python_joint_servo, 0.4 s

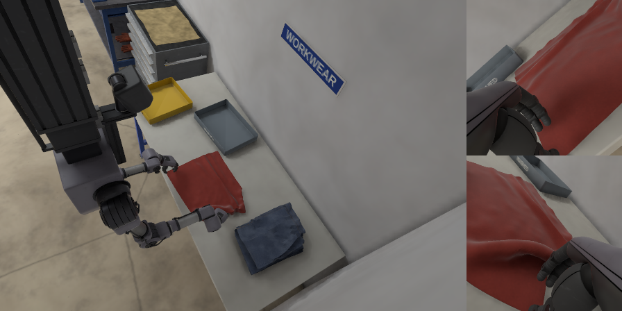R joints 7 -1 80 24 -58 -43, 491 -203 843, 0 0 -100, 82 58 0, 33, tips 15 23 125, 23 71 126, 5 71 125, -13 71 121, -33 72 109. L joints -16 -11 98 -7 -45 -6, 381 202 842, 0 0 -100, -100 6 0, 33, tips 15 -23 124, 23 -70 125, 5 -71 125, -13 -71 122, -33 -71 109. Torso joints 626. Base. Camera 53 -693 2415, 39 44 -81, 86 -48 16
right.servo_j([0.114, -0.009, 1.405, 0.412, -1.012, -0.744])
right.gripper.move(0.033)
right.move_thumb(0.015, 0.023, 0.125)
right.move_index(0.023, 0.071, 0.126)
right.move_middle(0.005, 0.071, 0.125)
right.move_ring(-0.013, 0.071, 0.121)
right.move_little(-0.033, 0.072, 0.109)
left.servo_j([-0.272, -0.191, 1.702, -0.121, -0.786, -0.113])
left.gripper.move(0.033)
left.move_thumb(0.015, -0.023, 0.124)
left.move_index(0.023, -0.070, 0.125)
left.move_middle(0.005, -0.071, 0.125)
left.move_ring(-0.013, -0.071, 0.122)
left.move_little(-0.033, -0.071, 0.109)
torso.move(0.626)
base.move(0.000, 0.000, 0.000)

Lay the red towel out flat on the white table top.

right.servo_j([0.115, -0.012, 1.394, 0.412, -1.000, -0.750])
right.move_thumb(0.015, 0.022, 0.125)
right.move_index(0.023, 0.070, 0.125)
right.move_ring(-0.013, 0.071, 0.122)
left.servo_j([-0.273, -0.189, 1.699, -0.118, -0.781, -0.113])
left.move_index(0.022, -0.071, 0.125)
left.move_little(-0.034, -0.072, 0.109)
